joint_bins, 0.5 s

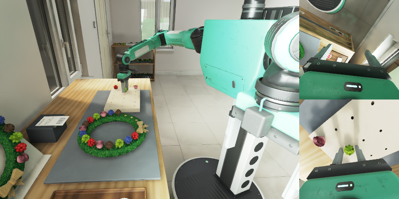R joints 58 85 -76 109 82 -74 64, 453 -516 50, 0 0 -100, 63 77 0, 39. L joints 85 82 -71 127 -82 101 -135, 417 401 253, 0 0 -100, 0 100 0, 110. Torso joints 607. Base. Camera 677 544 485, -32 -84 -43, -94 35 1

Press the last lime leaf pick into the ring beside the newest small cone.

129 128 129 128 129 126 128 0 128 128 128 128 128 128 128 255 128 128 128 128
